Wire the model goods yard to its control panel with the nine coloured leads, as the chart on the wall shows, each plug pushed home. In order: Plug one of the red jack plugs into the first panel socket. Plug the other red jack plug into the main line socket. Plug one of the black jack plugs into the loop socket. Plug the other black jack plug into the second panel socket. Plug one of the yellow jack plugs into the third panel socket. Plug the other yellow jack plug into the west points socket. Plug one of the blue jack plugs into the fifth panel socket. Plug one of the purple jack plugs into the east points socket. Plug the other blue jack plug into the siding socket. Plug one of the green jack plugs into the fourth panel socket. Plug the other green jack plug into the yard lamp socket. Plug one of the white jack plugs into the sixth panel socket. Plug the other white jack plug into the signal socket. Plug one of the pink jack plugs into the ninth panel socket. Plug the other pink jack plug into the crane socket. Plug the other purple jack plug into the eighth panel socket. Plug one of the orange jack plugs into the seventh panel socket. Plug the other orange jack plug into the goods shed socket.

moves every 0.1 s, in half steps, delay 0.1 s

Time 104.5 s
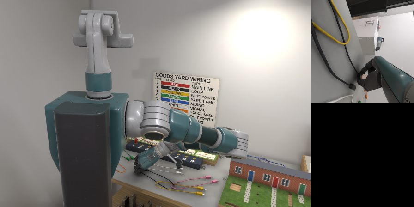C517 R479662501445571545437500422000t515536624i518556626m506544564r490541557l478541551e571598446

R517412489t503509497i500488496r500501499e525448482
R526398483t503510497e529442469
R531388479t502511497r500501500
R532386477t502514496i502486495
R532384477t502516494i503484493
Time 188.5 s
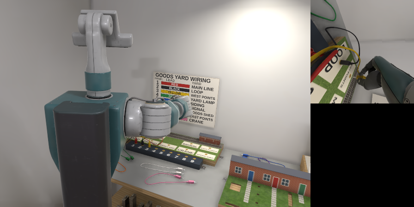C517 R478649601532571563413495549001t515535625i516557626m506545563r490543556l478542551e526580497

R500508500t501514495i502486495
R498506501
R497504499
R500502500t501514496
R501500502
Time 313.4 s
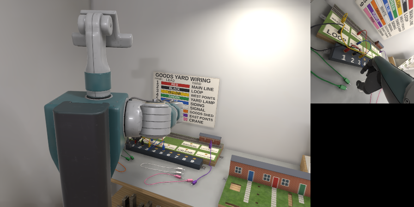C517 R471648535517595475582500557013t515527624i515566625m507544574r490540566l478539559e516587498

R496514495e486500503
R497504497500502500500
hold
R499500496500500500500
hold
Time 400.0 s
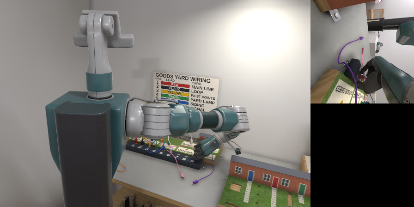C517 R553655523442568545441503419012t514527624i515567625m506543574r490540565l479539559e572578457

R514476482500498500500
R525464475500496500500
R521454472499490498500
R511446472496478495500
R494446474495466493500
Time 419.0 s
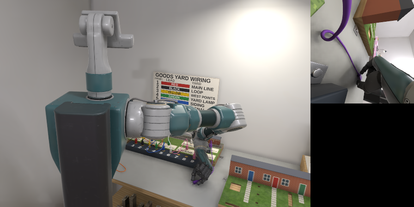C517 R548664483445571456562500421008t515530624i515563625m507544574r490541566l479539559e570577461

R497500499t500503500i500495500
Rt500503500i501495500
Rt500504500i501494500
R497498499501500502500t500501500i500497499
R497500499t501508497i502490496m500500499r500500499l500500499
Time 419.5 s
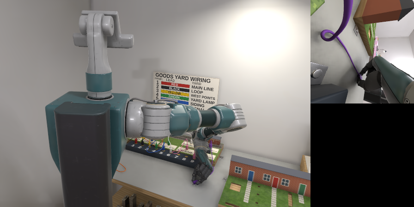C517 R548664483445571456562499421002t515534624i516558626m507544574r490541566l479539559e570577461

Rt502516494i503484493m500500497r500500497l501500497
Rt501512496i502489496
Rt501514496i502486495m500500497r500500497
Rt501511497i502488496m500500497r500500497l501500498
Rt501508498i501491497m500500497l500500498
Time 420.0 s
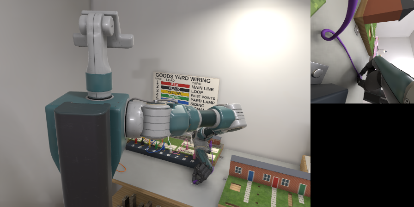C517 R548664483444571457561500421001t515535624i516556625m507544571r490541563l479539556e570578461

Rm500500497r500500497l500500498
Rm500500497l500500498
Rm500500497r500501497l500501498
Rt501509497m500500497l500501498
R499498496t502510496i502490496m500500497
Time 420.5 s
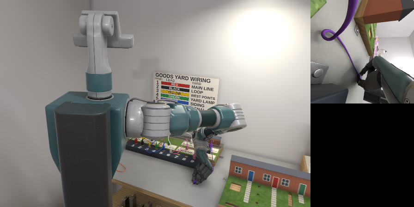C517 R548664483444571457562500421001t515534624i516556625m507544566r491541559l479539553e570578461

R497490497t502512496i502489496m500501498r499501498l500501499
R496478500501500497500l500501499
R494456507505498491500r499501499
R492436514510498487500r500501499l500501499
R487422522516498481500
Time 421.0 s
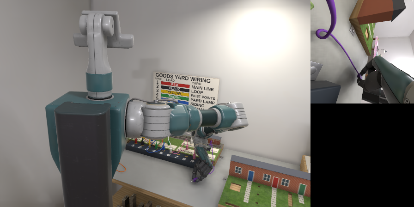C517 R547659484446573457562500422001t515534624i516556625m507545563r490542556l478541551e571575459

R485414532521496472500
R480414538524494469500e504456499
R476422537526494468500e498460505
R476442537529496465500e494466511
R478462537531496464500e492478514
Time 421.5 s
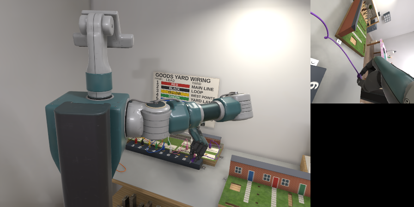C517 R544638493468591473565500424001t515534624i516556625m507545563r490543556l478542551e573564457

R478480537533494463500e487486522
R477492535534494461500
R479498534534494461500
R479500534535494463500
R479500534537494464500e472482539
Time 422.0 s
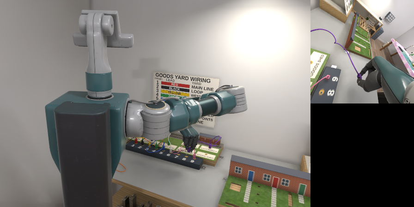C517 R540634505503600502569499427001t515534624i516556625m507545563r490543556l478542551e569560464

R478502532537494464500e463478547
R477502535537494464500
R477510535537496464500
R481526533536496466500
R484544530531496470500
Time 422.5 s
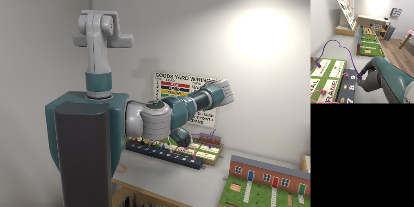C517 R536635516534587536572500431001t515534624i516556625m507545563r490543556l478542551e559558476

R485552523524496478500t502513496i502487495
R489552515518496485500t502516495i503484494
R494538507t502519493i503482492
R498524501t502516494i503484493m500500499
R499508498500500500500t502513496i502486495r500501500
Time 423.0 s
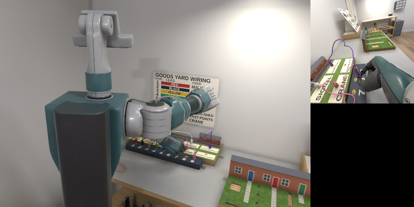C517 R534646523547571552574500433001t515535624i517556625m507545563r490543556l478542551e549567486

R499502496t502511497i502489496
hold
hold
hold
hold
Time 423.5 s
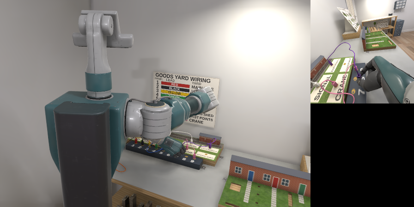C517 R534648523547571552574500433001t516535624i516556625m507545562r490543556l478542551e548568486

hold
R514502509503500497500
R530508521505500496500t501510497i501490497
R533510519503500497500
R524508512501500497500t501509497i501491497
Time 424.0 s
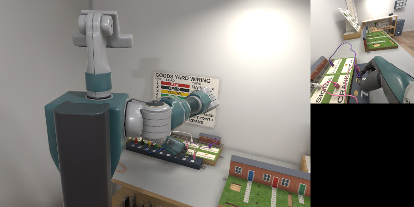C517 R537649525548569554574500433001t516535624i516557625m507545562r490543556l478542551e549568485

R510508505
R500510500502500499500
R496508500
R497506499
R498502501
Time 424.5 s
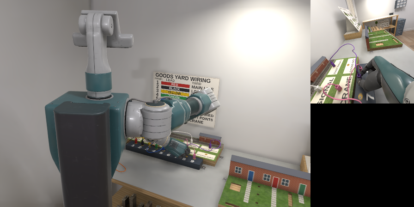C517 R541651527549568554574500433001t516534624i516557626m507545562r490543556l478542551e549570485

R500502500
R499502496
R497502493
R498502494
R499502498
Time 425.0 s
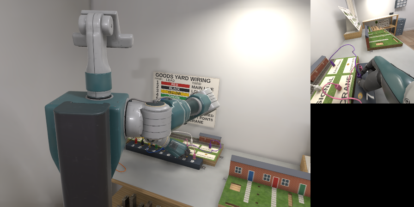C517 R541652527549568554574500433001t516535624i516557626m507545562r490543556l478542551e549570485

hold
Rt500510497i502489496
Rt500512496i502487495
Rt500514495i503485494
Rt500517494i503483493
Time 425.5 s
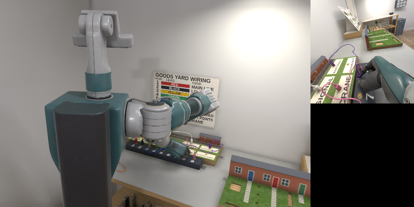C517 R541652527549568554574500433001t517535624i516556625m507545562r490543556l478542551e549570485

Rt501520492i504480491
R497504499
R497506499t501519493
hold
hold
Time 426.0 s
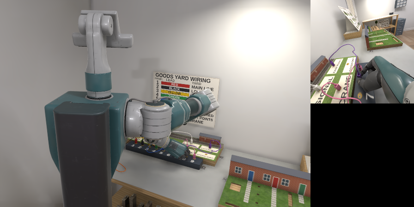C517 R541653527549568554574500433000t517535624i516556625m507545562r490543556l478542551e549571485

hold
R502488499
R502474499
R502476499t500516494i503484493
Rt500510497i502490496
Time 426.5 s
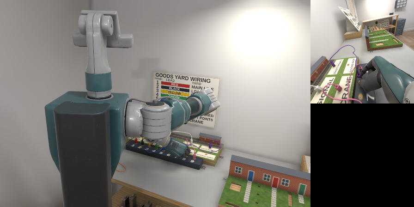C517 R541651527549568554574500433001t516535624i516556625m507545562r490543556l478542551e550569485

Rt499507498i501492497
Rt500507498i501491497
hold
hold
hold
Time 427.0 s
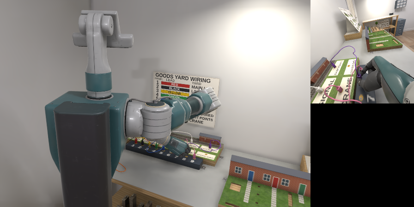C517 R541649527549568554574500433002t515534624i516557625m507545562r490543556l478542551e550569485

hold
R495500498
R491504499
R494508500498500501500
R496508500
R497506499
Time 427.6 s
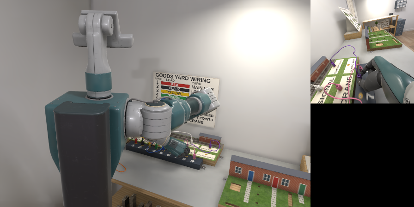C517 R540651527549569554574499433002t515534624i516557625m507545562r490543556l478542551e549569485

R497506497
R499504498
hold
R499500496
R498500494t502508497
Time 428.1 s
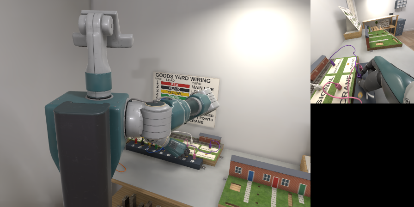C517 R540652527549569554574499433002t515534624i516557625m507545562r490543556l478542551e549570485

R499502496
hold
hold
R497500499
hold
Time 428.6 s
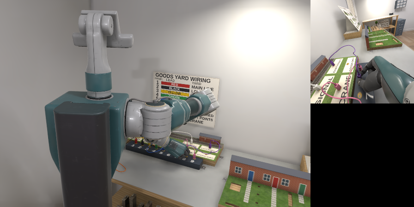C517 R540652527549569554574499433002t516534623i516557625m507545562r490543556l478542551e549571485

hold
R497504499t500512497i502488496
R497506499t500514496i502486495
Rt501516495i503484494
Rt501517494i503482493
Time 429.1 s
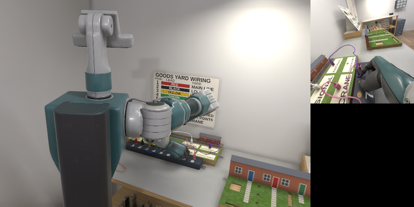C517 R540653527549569554574499433001t516535624i516557625m507545562r490543556l478542551e549571486

R499500498t502519493i504480491
hold
hold
R499504498t502521492i504480491
R499508498
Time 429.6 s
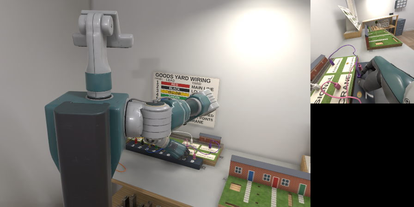C517 R540653527549569554574499433001t516535624i516556625m507545562r490543556l478542551e549571486

R498512501
R498514501i504479491
R498516501
R498518501
hold
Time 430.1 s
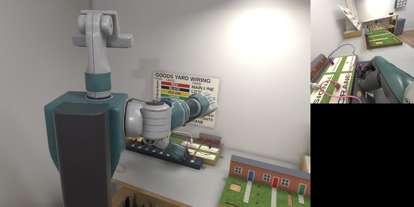C517 R540655527549569554574499433000t517535624i516556625m507545562r490543556l478542551e548572486

hold
hold
R500504500t500511497i502489496
R500500500t500501500i500499500
R500500500501500502500t500499500i500501500
Rt500499500i499502500
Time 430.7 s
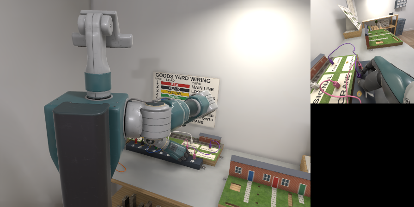C517 R540655527549569554574499433002t517534624i516556625m507545562r490543556l478542551e548573486

Rt501498500i500502500
Rt501498500i500502500
R499498496t499493500i499508500m500499504r500498504l500499503
Rt498495500i499507500r500499503
Rt498497500m500499508r500498507l501498506
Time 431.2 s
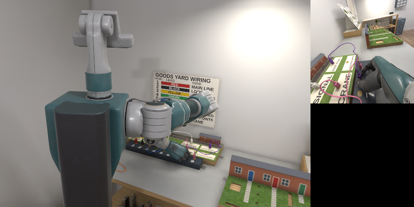C517 R541656527548569554574500433008t517530624i516561626m507545563r490543556l478542551e548572486

Rm500500504r500499504l500499503
R494494496r500500504l501498503
R487486490m499500502r500500502l501499503e497490503
R480474482500498500500r500500502
R470460473r500500502
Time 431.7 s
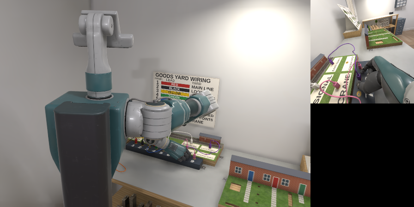C517 R540654527548569554574500433013t515527624i515566626m507544569r490541563l479539557e548571486

R461448472500492500500m500500502r500500502l500500501
R450440477500482500500m500500502r500499501
R439442487499474498500m500500502r500499501
R427450501499466498500m500500502
R416466510500460500500
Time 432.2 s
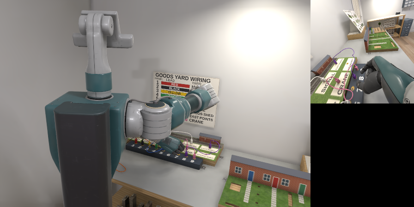C517 R528641521541569559582500443013t515527624i515566626m506543573r490540566l479539559e548564486

R404482512500458500500
R397494511500456500500
R394498509500456500500
R397498511500456500500e436492529
R399498512498458501500
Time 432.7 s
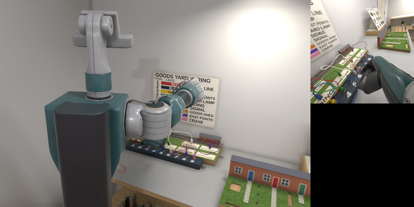C517 R502636525516569570598500479013t515527624i515566626m506543574r490540566l479539559e535561494

R400498514498458501500
R398498514500456500500
R398500514500456500500
R398500514500458500500
R397500517500458500500
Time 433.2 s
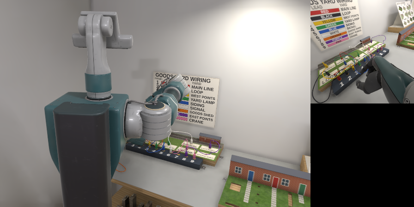C517 R474636529487570570598500518013t515527624i515566626m506543574r490540566l479539559e519559500

R395502518500456500500
R403514517500456500500e466508507
R419532513498456501500e489528504
R439552509498460501500e503550503
R457566504500466500500
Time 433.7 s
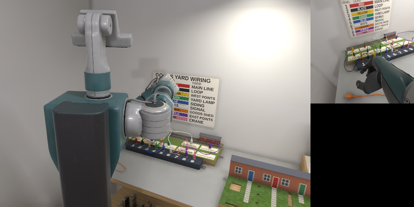C517 R447640533461571559583500555013t515527624i515566626m506543574r490540566l479539559e508561502

R473560502500476500500e506554498
R484542498500486500500
R494524496500494500500
R497508497
hold
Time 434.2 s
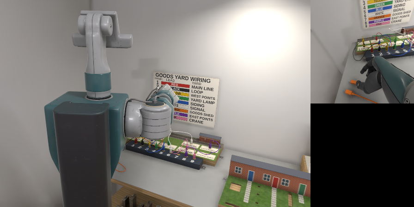C517 R439652534451571550571499570013t515527624i515566626m506543574r490540566l479539559e508571502

hold
R493508503500498500500
R483518511500496500500
R472528517500494500500
R466534522500492500500
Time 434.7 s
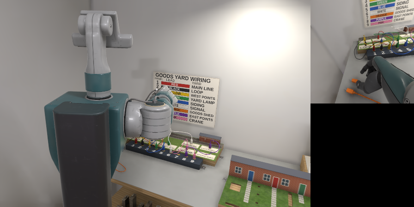C517 R437655535450571549570500572013t515527624i515566626m506543574r490540566l479539559e507573502

R472536517500494500500
R483530511500496500500
R491522504
R496512501
R497506499
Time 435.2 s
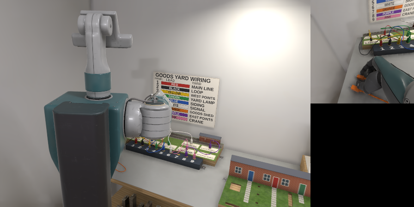C517 R432663539447571547567500575013t515527624i515566626m506543574r490540566l479539559e502579502

hold
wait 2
R499500498t500504500i500494500
R499502496e494498500
Rt500504500i501494500e494498500
R499502496t500504500i501493499
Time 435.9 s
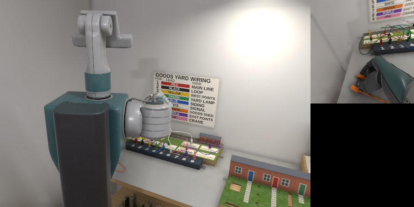C517 R432664539447571547567500574008t515530624i515563626m506543574r490540566l479539559e502579502

Ri501493499
Rt499504500i500494500
Rt499501500i500499500
Rt499509497i501493497m500500499r500500499l500501499
Rt501517494i503485493m500500497r500500497l501500498
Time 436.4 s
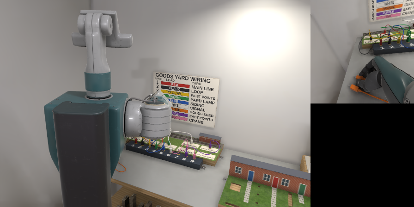C517 R432664539447571547567500575003t516532625i516556626m506543574r490540566l479539559e502579502

Rt501521492i504481491l501500497
Rt500514496i502487495m500500497r500500497l501500497
Rt499507498i499493497m500500497r500500497
Rm500500497r500500497l500500498
Rm500500497r500500497l500500498
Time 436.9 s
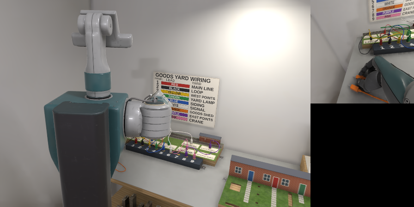C517 R432664539447571547567500575001t516534624i517556625m506543570r490540562l479539556e502579502

Rm500500497r500500497l500500498
R499498498t500509497i502490497m500500497l500501498
R499490498t500510497i502489496m500500497r499501498l500501498
R501478497499502498500t500511497i502488496m500500497
R509456496496510495500t501512497m500501498r500501498l500501499e522488500
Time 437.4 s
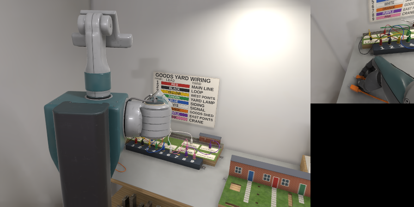C517 R432663539447571547567500575001t516534624i516556625m506544565r490540558l479540553e502578502

R522434496493520492500r500501499l500501499e530476501
R533418498489532489500t501514496i502487495m500501499r500501499e519456503
R540410497484540487500t502516494i503484493r500501499l500501499e508448503
R543412496479546485500t502519493i504481492r500501499
R548422496475548486500t502521491i504479490r500502499
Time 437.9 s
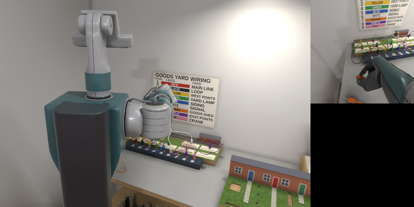C517 R440646538464579550581500558001t516534624i516556625m506545563r490542557l478541551e507570502

R551446497476548488500t503523490i500476488
R551468497475548491500t507525489i496475486
R551484497474550493500t510525489i503474487
R553494498472550494500i504475488
R556500500473548496500t508527489
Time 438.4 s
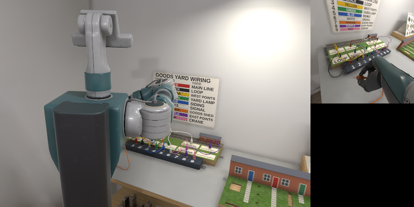C517 R455634537492591540598501517000t514535624i517555625m506545563r490543556l478542551e508564502

R558500499474548499500t504523491i504478490
R559498498474548504500t502520493i503480491
R559496498474548506500t501511497i502487495m500500499
R559496498475548508500t501510497i501488495
R557498497475548508500
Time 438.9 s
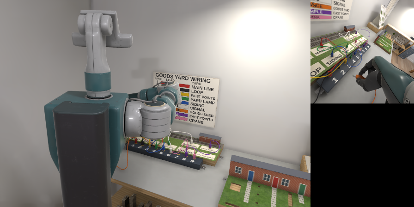C517 R471634536504599516596501473001t518535624i519556626m506545563r490543556l478542551e515567501

R557498497477548511500t501512496
R559498498477548513500
R562498499479548517500
R563500497481548518500
R562502495482548520500
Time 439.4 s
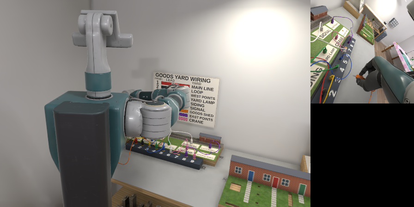C517 R487633536494600493574500433001t518534624i517556625m506545562r490543556l478542551e525570498

R560500494485548521500
R562500493487548522500
R564502492487548522500e542458481
R564502492491546525500
R563494497495548526500t501513496i502487495m500500501e549470472
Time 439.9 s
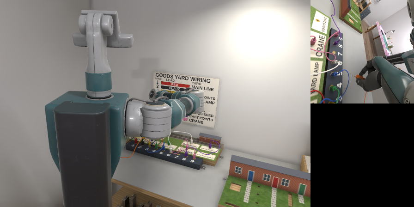C517 R503634534469594487538500408001t518534624i517556625m506545562r490543556l478542551e539569492

R565500490495548526500t500511497i501488496
R565500491498548527500t500511496
R565504490500548528500
R563508490502548527500
R558522488503546525500
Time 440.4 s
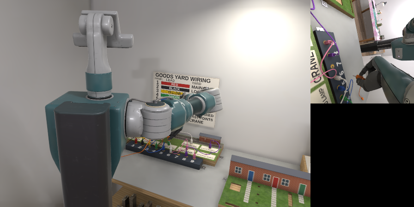C517 R520634533445583504494500400001t517534624i516556625m507545563r490543556l478542551e555568481

R551538488504542522500
R538550492507532517500
R526554494506522510500t500513496i502487495
R511542496502510506500
R501524497501504502500t500511496i502488495
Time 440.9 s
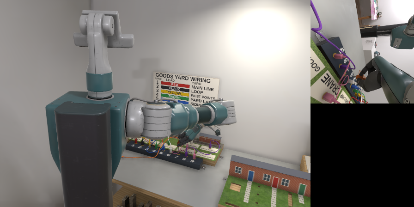C517 R533644533436572527461500408001t517534624i516556625m507545563r490543556l478542551e564576469

hold
hold
R499498496
hold
hold
hold
